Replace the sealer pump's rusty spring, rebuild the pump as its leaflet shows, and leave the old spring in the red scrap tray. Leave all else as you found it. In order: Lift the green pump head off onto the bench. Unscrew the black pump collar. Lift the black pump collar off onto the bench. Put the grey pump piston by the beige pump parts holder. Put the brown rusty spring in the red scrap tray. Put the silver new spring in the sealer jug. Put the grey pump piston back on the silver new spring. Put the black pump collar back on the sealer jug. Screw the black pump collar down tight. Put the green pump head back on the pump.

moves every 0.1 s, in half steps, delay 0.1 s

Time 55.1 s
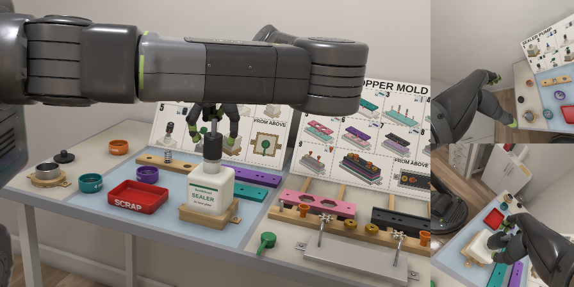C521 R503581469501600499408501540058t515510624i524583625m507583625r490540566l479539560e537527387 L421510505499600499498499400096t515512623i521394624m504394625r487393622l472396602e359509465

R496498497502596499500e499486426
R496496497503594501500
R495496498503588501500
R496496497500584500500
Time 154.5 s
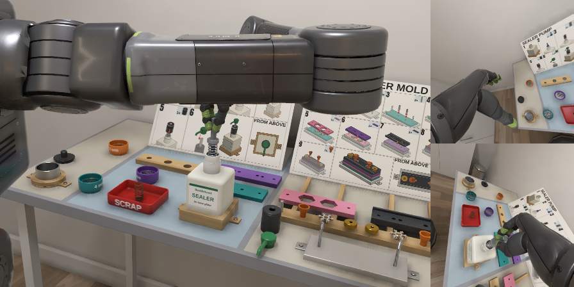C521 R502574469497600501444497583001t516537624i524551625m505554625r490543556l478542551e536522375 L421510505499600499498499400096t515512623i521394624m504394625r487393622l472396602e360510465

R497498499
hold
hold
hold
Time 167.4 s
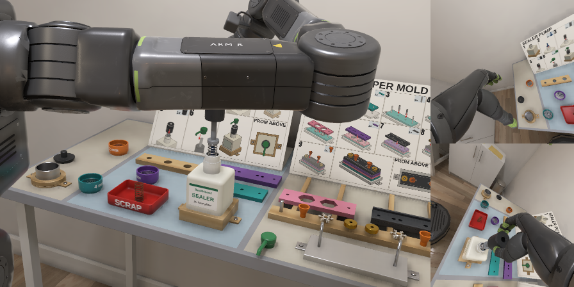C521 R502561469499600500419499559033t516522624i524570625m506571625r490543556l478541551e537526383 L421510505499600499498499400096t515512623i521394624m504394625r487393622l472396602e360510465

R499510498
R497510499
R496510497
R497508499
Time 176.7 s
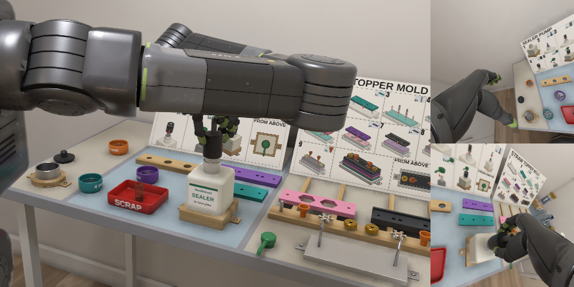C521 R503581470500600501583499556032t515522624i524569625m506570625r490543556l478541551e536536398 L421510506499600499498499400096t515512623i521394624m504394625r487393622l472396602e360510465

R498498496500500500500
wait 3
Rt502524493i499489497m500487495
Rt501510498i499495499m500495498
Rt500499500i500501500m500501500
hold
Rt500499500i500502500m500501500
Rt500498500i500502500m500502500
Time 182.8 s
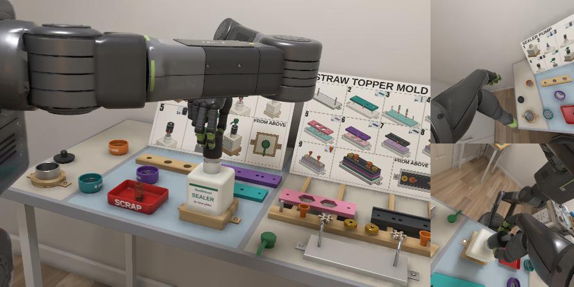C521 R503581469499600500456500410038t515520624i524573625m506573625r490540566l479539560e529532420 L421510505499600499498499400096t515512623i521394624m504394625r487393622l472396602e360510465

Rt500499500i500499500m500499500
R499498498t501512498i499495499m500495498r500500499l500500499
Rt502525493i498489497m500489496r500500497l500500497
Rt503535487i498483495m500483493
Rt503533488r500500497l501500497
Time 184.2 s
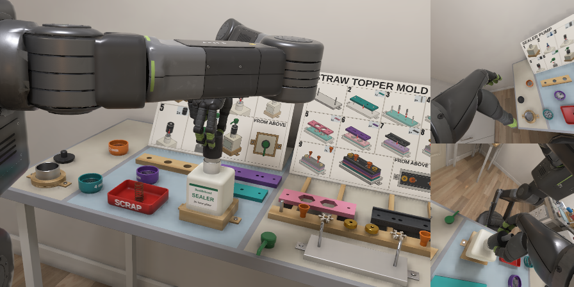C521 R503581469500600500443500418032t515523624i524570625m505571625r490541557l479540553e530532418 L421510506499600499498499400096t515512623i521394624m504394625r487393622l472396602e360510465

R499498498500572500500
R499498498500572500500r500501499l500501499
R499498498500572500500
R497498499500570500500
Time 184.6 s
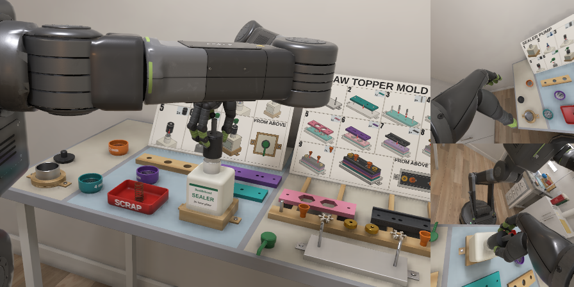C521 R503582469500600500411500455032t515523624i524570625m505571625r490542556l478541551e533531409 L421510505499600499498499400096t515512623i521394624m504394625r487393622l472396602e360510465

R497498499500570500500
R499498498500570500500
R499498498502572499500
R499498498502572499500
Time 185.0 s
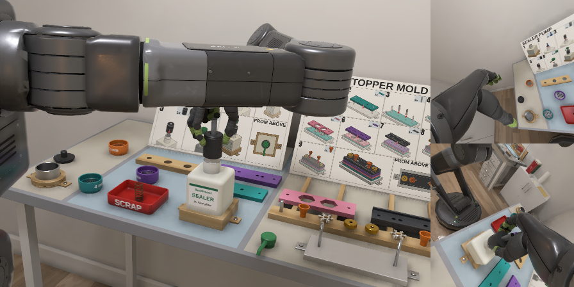C521 R503582469500600499400500502032t515523624i524570625m505571625r490542556l478541551e536531397 L421510505499600499498499400096t515512623i521394624m504394625r487393622l472396602e360510465

R499498498502570499500
R499498498501570502500
R499498498501570502500
R499498498500572500500
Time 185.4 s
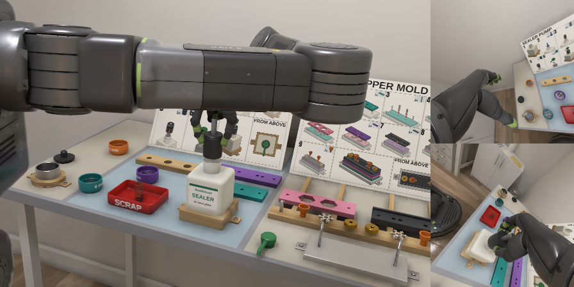C521 R503582469500600500413500549032t515523624i524570625m505571625r490542556l478541551e537529385 L421510505499600499498499400096t515512623i521394624m504394625r487393622l472396602e360510465

R497498499501570497500
R499498498502570499500e497496452
R499498498502570499500
R499498498500570500500
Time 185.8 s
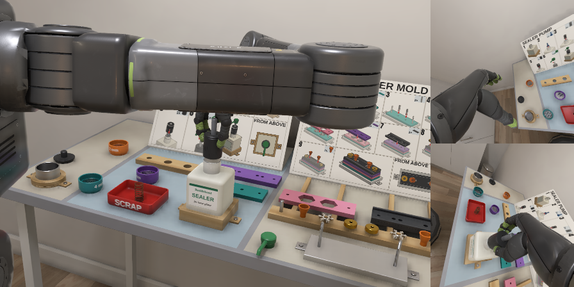C521 R502582469500600500446500584032t515523624i524570625m505570625r490542556l478541551e536528375 L421510505499600499498499400096t515512623i521394624m504394625r487393622l472396602e360510465

R499498498500572500500
R499498498500570500500
R499498498500570500500
R499498498500572500500
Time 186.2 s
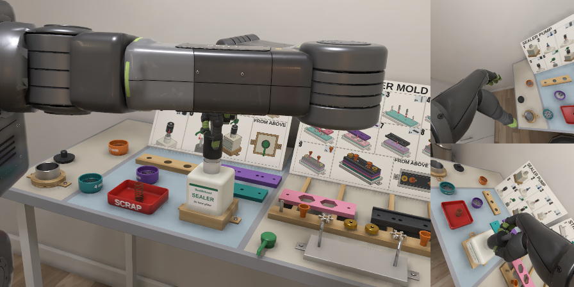C521 R503582469500600500491500600032t515523624i524570625m505571625r490542556l478541551e536526373 L421510505499600499498499400096t515512623i521394624m504394625r487393622l472396602e360510465

R499498498500572500500
R499498498499572498500
R499498498499572498500t502533488i497481495m501483494r500501499
R499498498500572500500
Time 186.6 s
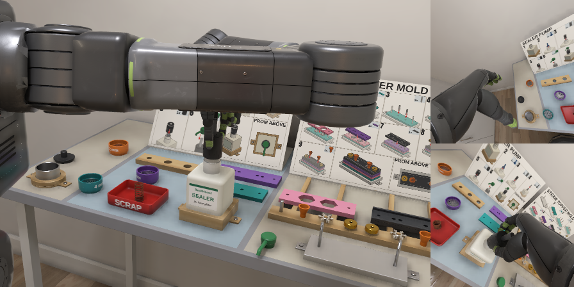C521 R503582469500600500539500592032t516523624i524570625m506570625r490542556l478541551e537528380 L421510505499600499498499400096t515512623i521394624m504394625r487393622l472396602e360510465

R499498498500572500500
R499498498500572500500
R499498498497568499500e494510578
R499498498497546499500
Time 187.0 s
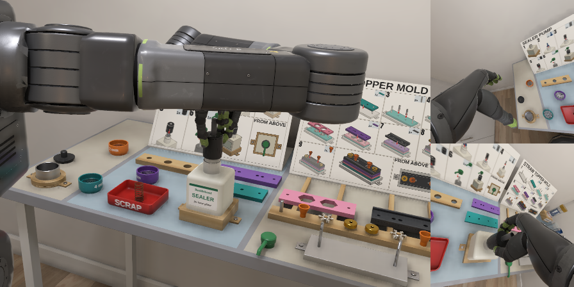C521 R503582469500600500577500563032t515523624i524570625m507570625r490543556l478541551e537531394 L421510505499600499498499400096t515512623i521394624m504394625r487393622l472396602e360510465

R499498498499520498500
hold
hold
hold
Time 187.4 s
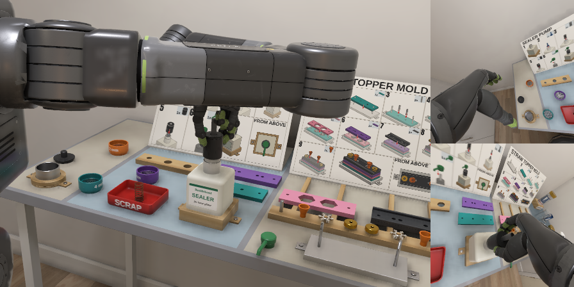C521 R503582469500600500583500556032t515523624i524570625m507570625r490543556l478541551e536531398 L421510505499600499498499400096t515512623i521394624m504394625r487393622l472396602e360509465

Rt501520495i499490498m499491498
Rt500502500i500499500m500499500
Rt500499500i500501500m500501500
Rt500499500i499502500m501501500
Rt500499500i499502500m500502500
Rt500499500i500502500m500503500
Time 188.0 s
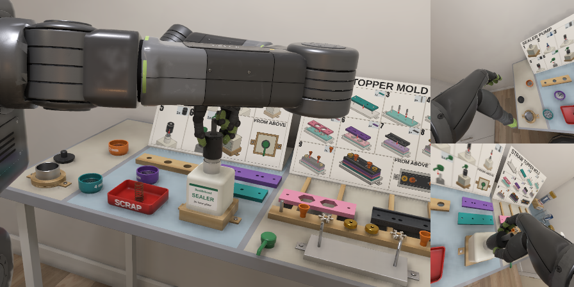C521 R503582469500600500583500556037t515520625i524572626m507572625r490543556l478541551e536531398 L421510505499600499498499400096t515512623i521394624m504394625r487393622l472396602e360509465

Rt500493500i500507500m500508500r500499502l500499502
Rt500489500i500511500m500511500r500498506l500498505
Rt500492500m500508500r500500505l500499504
Ri500504500r500499503
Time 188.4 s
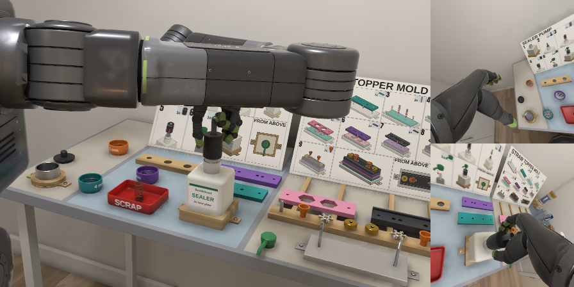C521 R503582469500600500583500556057t515510625i524583626m507583626r490541561l478540555e536531398 L421510505499600499498499400096t515512623i521394624m504394625r487393622l472396602e360509465

R497496499r500500502l501500502
Rr500500502
R497496499500484500500r500500503
R497498499500450500500l500500502
R498498496500420500500t500501500r500500502e508486408
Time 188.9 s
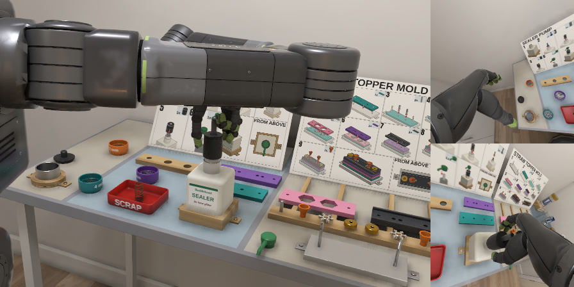C521 R503582470500600499574500567059t515510625i524583626m507583625r490541564l479540558e537530393 L421510506499600499498499400096t515512623i521394624m504394625r487393622l472396602e360509465

R498496496501406502500r500500502l500500502
R498496496501402502500r500499501e499488408
R499494498501404502500r500499501
R497496499501408502500
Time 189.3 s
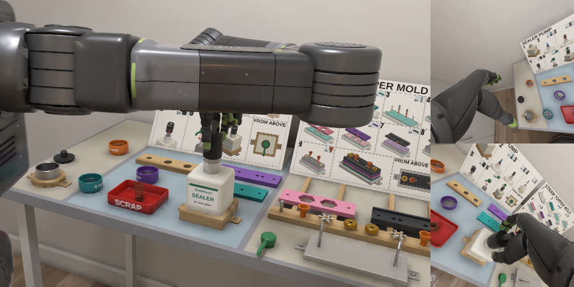C521 R503582469500600498518502598058t515510625i524583626m507583625r490540566l479539559e537528377 L421510505499600499498499400096t515512623i521394624m504394625r487393622l472396602e360510465

R498498501503412501500
R499496503503414501500
R499496503503414501500
R498496501501412502500
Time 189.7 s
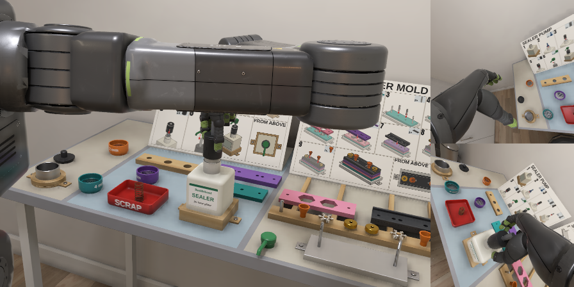C521 R503582469501600499460501592058t515510625i524583626m507583625r490540566l479539560e536527374 L421510505499600499498499400096t515512623i521394624m504394625r487393622l472396602e360510465

R498498501501408502500
R498498501501406502500
R497498499501404502500
R497498499500402500500
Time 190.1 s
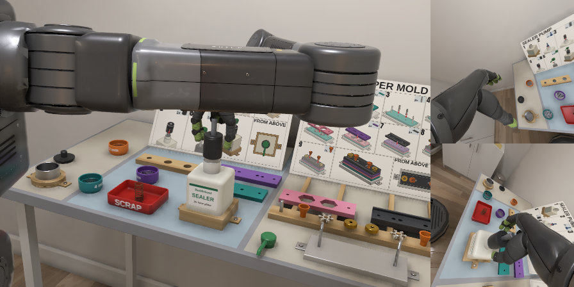C521 R503582469500600500413500550058t515510625i524583626m507583625r490540566l479539560e537529385 L421510505499600499498499400096t515512623i521394624m504394625r487393622l472396602e360510465

R497496499500402500500
R497498499500402500500e491508586
R497498499500404500500
R497498499499404498500
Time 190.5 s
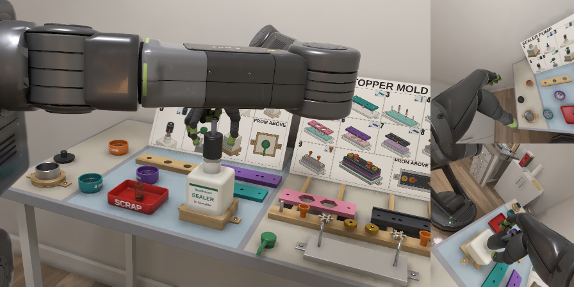C521 R503582469499600500401499485058t515510625i524583626m507583626r490540566l479539560e535531401 L421510505499600499498499400096t515512623i521394624m504394625r487393622l472396602e360509465

R496500497499404498500e478504579
R498500496499404498500
R499496498501404497500
R499498498501404497500t500501500i500499500m500498500
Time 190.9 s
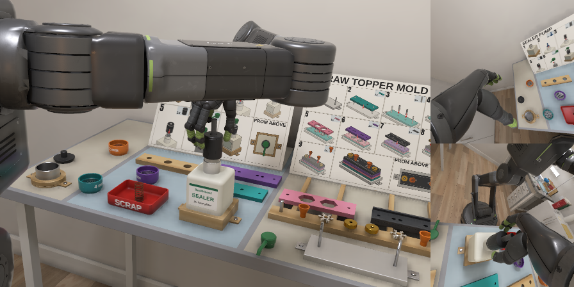C521 R502582469499600500432499427058t515510625i524583626m507583626r490540566l479539560e531532416 L421510506499600499498499400096t515512623i521394624m504394625r487393622l472396602e360509465

R499498498499434498500t500504500i500498500
R501498497499470498500t500501500i500499500
Rt500506499i500497499m500497499r500500499
Rt500500499i500499500m500499500r499500500
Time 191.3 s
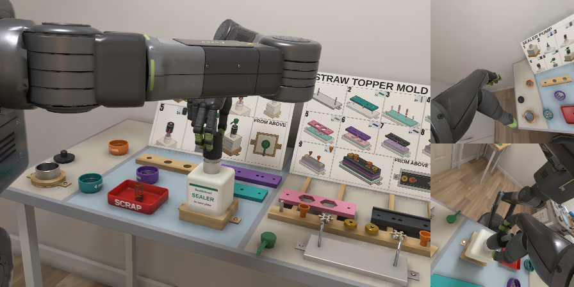C521 R503582469499600500456499410052t515513624i524581626m507581625r490540566l479539560e529532420 L421510505499600499498499400096t515512623i521394624m504394625r487393622l472396602e360509465

R499496498t500499500
Ri500501500m500501500
hold
Rt500505500i500496500m500495500r501500500
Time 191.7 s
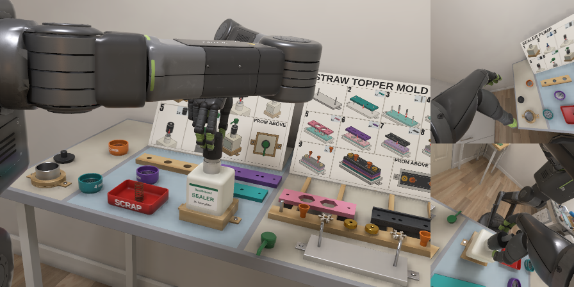C521 R503582469500600500456500410053t515512624i524581625m507581625r489540566l479540560e529532421 L421510505499600499498499400096t515512623i521394624m504394625r487393622l472396602e360509465

Ri500495500
Rt500505500i500495500m500495500
Rt500504500i500495500m500495500
Rt500504500i500495500m500495500
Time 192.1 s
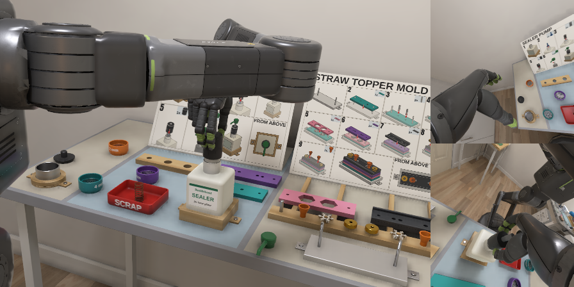C521 R503582469500600500456500410041t515518624i524575625m507575625r490540566l479540560e529532421 L421510505499600499498499400096t515512623i521394624m504394625r487393622l472396602e360509465

Rt500504500i500495500m500495500
Rt500504500i500495500m499500500
Rt500499500i500497500m500501500
Rt500510498i499495499m500494498r500500499l500500499
Rt502524494i498489497m500487496r500500497l500500497
Rt502525493i498487497m499487496
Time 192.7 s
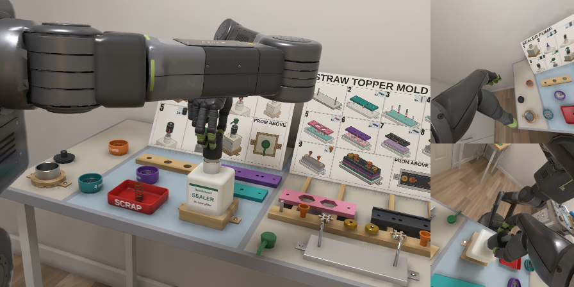C521 R503582469500600500456500410035t515522624i524571626m507573625r490540565l479540559e529532421 L421510505499600499498499400096t515512623i521394624m504394625r487393622l472396602e360509465

Rt502525493i499487497m499486496r500500497l501501497
Ri499486497r500500497
Rt502525492i498486496r500500497l501501498
Rt502526492m500486495r500500497l500500498
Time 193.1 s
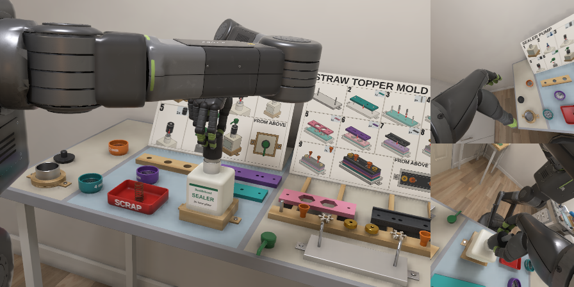C521 R503582469500600500456500410033t515523624i524570626m506571625r491540561l479540555e529532421 L421510505499600499498499400096t515512623i521394624m504394625r487393622l472396602e360509465

Rt502527492i498486496r500500497l500500498
Rt502528491i498485496m500485495l500500498
Rt502529491r499501498l500500498
R497498499500520500500l500501498e505492488
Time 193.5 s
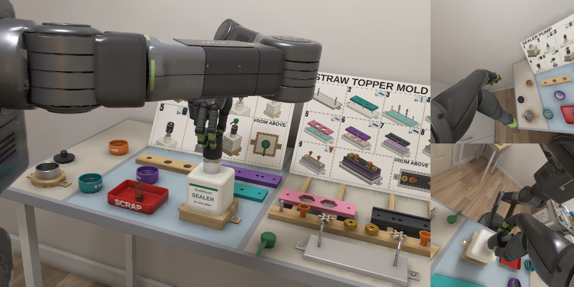C521 R503582469500600500456500410033t515523624i524570625m506571625r491540558l479541553e529532421 L421510505499600499498499400096t515512623i521394624m504394625r487393622l472396602e360509465

R499498498500548500500t502530490i498484495m500484494
R499498498502566499500r500501499l500501499
R499500498502570499500t504534488i498482495m499482494
R499498498500572500500r500502499
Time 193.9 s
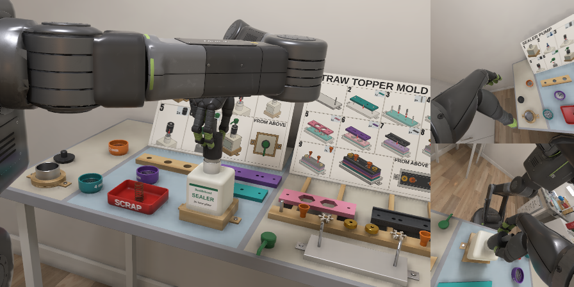C521 R503582469500600500430500429032t514523624i524569625m506572625r490541557l478542551e532531414 L421510505499600499498499400096t515512623i521394624m504394625r487393622l472396602e360509465

R499498498500572500500
R497498499500572500500m500482493
R497498499502572499500
R499500498502572499500
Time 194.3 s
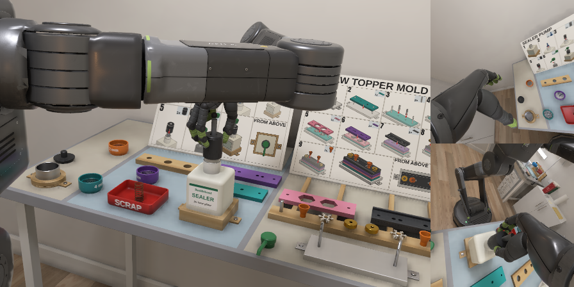C521 R503582469500600500404500471032t515523624i525569625m506571625r490543556l478542551e535531403 L421510505499600499498499400096t515512623i521394624m504394625r487393622l472396602e360509465

R499498498500570500500
R500498500500570500500
R500500500502572499500
R500498500502572499500
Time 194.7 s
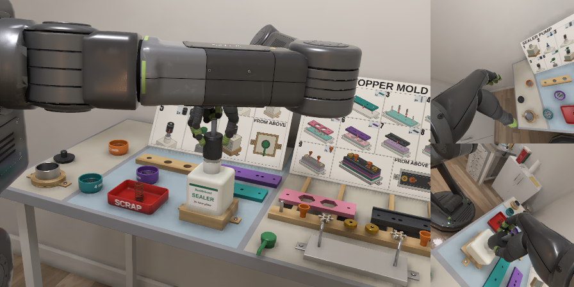C521 R503582469500600499402500519032t515523624i525570625m506571625r490543556l478542551e537529391 L421510505499600499498499400096t515512623i521394624m504394625r487393622l472396602e360509465

R499498498502572499500e502496436
R500500500500572500500
R500498500500570500500
R502498499502570499500t504534487i496482494
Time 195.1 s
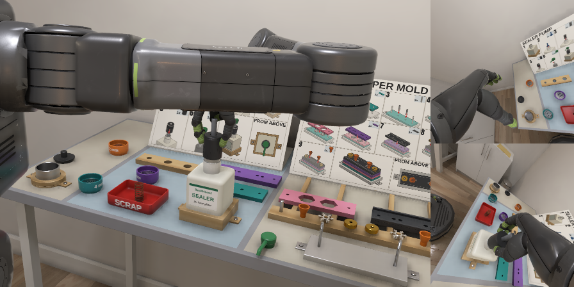C521 R502582469500600499422500563032t515523624i525570625m506571625r490543556l478542551e537528380 L421510505499600499498499400096t515512623i521394624m504394625r487393622l472396602e360510465

R500500500502572499500e497494456
R500500500502572499500
R500498500500572500500
R502500499499570498500
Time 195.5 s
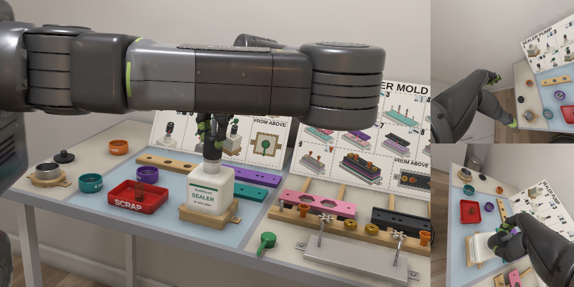C521 R502582469500600500461500592032t516524624i524570625m506571625r490543556l478542551e536527373 L421510505499600499498499400096t515512623i521394624m504394625r487393622l472396602e360510465

R500500500499570498500
R500500500499572498500
R500500500500572500500
R502500499500572500500
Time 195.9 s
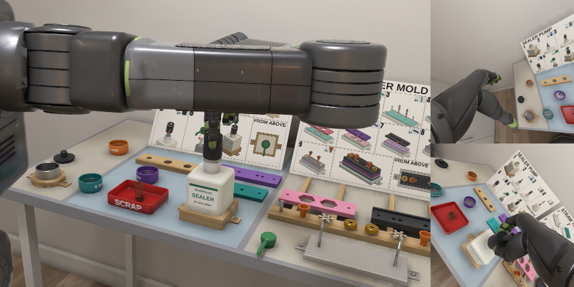C521 R502582469500600500508500600032t517524624i524570625m506571625r490543556l478542551e536527375 L421510505499600499498499400096t515512623i521394624m504394625r487393622l472396602e360510465

R501500497499572498500
R501500497499572498500
R499500498499572498500
R499498498500570500500t501533488i497480494m500483494
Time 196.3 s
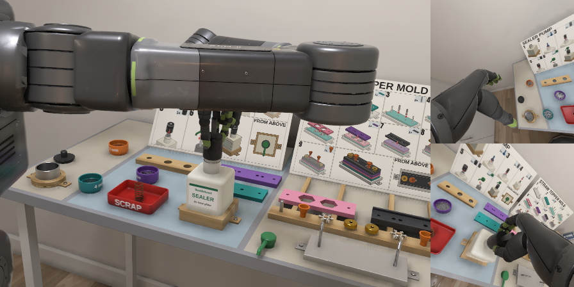C521 R503582469500600500554500584032t517524624i524570625m506571625r490543556l478542551e537529386 L421510505499600499498499400096t515512623i521394624m504394625r487393622l472396602e360510465

R501498497498568501500
R501498497497550499500e494506557
R501498497499524498500
hold
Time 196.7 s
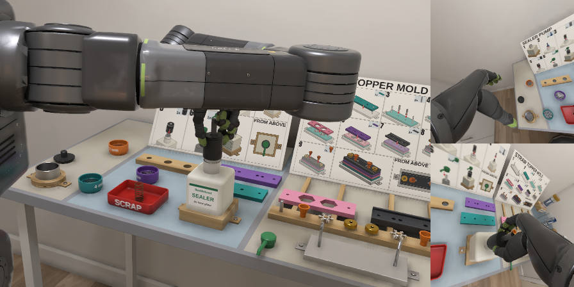C521 R503582470500600500582500557032t517523624i524570625m506570625r490543556l478542551e536531397 L421510506499600499498499400096t515512623i521394624m504394625r487393622l472396602e360509465

hold
hold
R499498498500500500500t500534487i498482494m500485494
hold
hold
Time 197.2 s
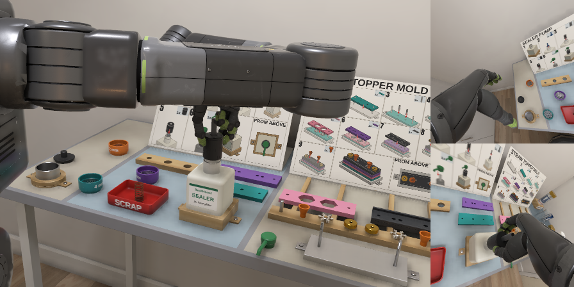C521 R503582470500600501583500555032t516523624i524569625m506570625r490543556l478542551e536531398 L421510505499600499498499400096t515512623i521394624m504394625r487393622l472396602e360509465

hold
Rt500525493i498488497m500489497
Rt500507498i499496499m500497499
Rt500499500i500501500m500501500
Rt500499500i500501500m500501500
Rt500499500i500502500m500502500
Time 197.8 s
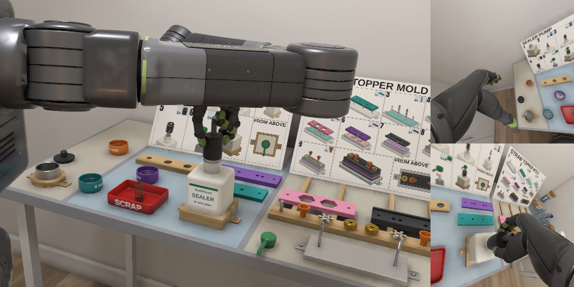C521 R503582470500600501583499555036t516520624i525570625m506571625r490543556l478542551e536531398 L421510505499600499498499400096t515512623i521394624m504394625r487393622l472396602e360509465

Rt500499500i500502500m500503500
Rt499495500i500506500m500506500r500499502l500499501
Rt499489500i500511500m500511500l500498504
Rt499491500i499510500r500498506l501497504
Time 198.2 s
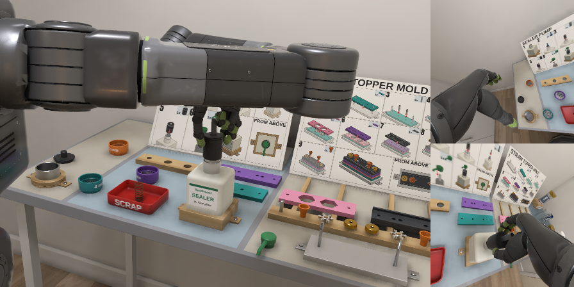C521 R503582469500600501583500555049t516514624i525577625m506578625r490542558l478541552e536531398 L421510505499600499498499400096t515512623i521394624m504394625r487393622l472396602e360509465

Rt499496500m500505500r500499504l501499505
hold
Rr500500502l500500503
R497496499500492500500r500500502
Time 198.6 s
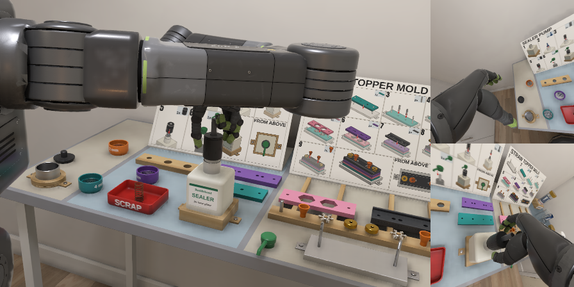C521 R503582470500600501583500556058t515510624i524583625m506583625r490541562l479539557e536531398 L421510505499600499498499400096t515512623i521394624m504394625r487393622l472396602e360509465

R497498499498458501500r500500502l500500502
R498498496498426501500r500500502
R499498494500408500500r500500502
R500498496502402499500
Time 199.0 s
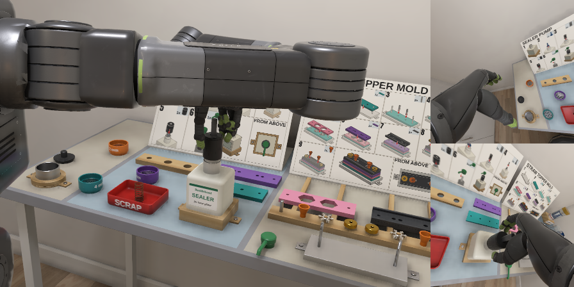C521 R503582469500600499553501585058t515510624i524583625m506583625r490541565l478539559e537528385 L421510505499600499498499400096t515512623i521394624m504394625r487393622l472396602e360509465

R499498498502404499500
R497498499500408500500
R498496501501412502500
R500496500503414501500e498500483
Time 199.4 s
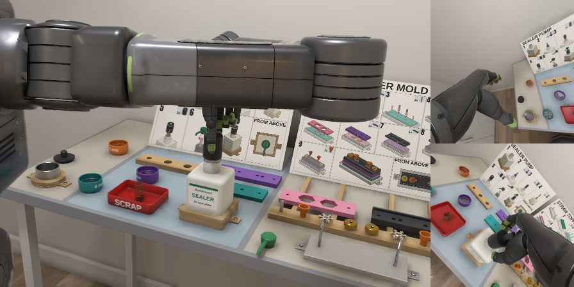C521 R502582469501600498492502600058t515510624i524583625m506583625r490541566l479539559e536525374 L421510505499600499498499400096t515512623i521394624m504394625r487393622l472396602e360509465

R500496500503414501500
R498496501503416501500
R498498501501412502500
R498498501500410500500
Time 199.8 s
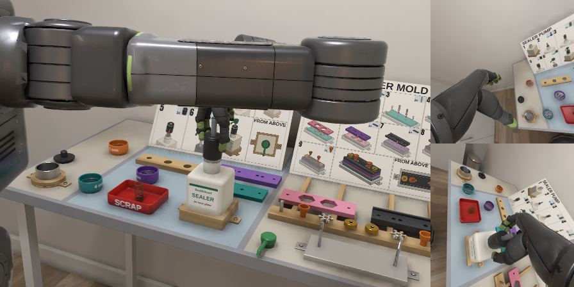C521 R503582469501600500439501579058t515510624i524583625m506583625r490541566l479539559e537526377 L421510505499600499498499400096t515512623i521394624m504394625r487393622l472396602e360509465

R498496501500404500500
R497496499500402500500
R497496499501402502500
R497498499500402500500
